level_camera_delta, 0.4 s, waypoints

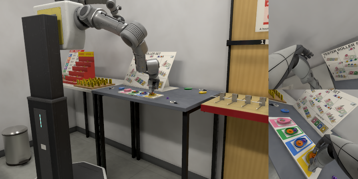R 110 315 1461, -12 99 4, 34 0 94, 9, tips 17 33 123, 18 70 124, 7 48 68, -11 47 60. L -113 -152 1962, 0 100 0, -51 0 -86, 104, tips 9 10 133, 25 -112 135, 7 -113 135, -11 -113 131. Base. Camera 1196, -1 19 98, 100 3 0

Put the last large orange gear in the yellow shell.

R501506500500500500491t501511496i502488495m500500500r500500500 L500500500 B500500500
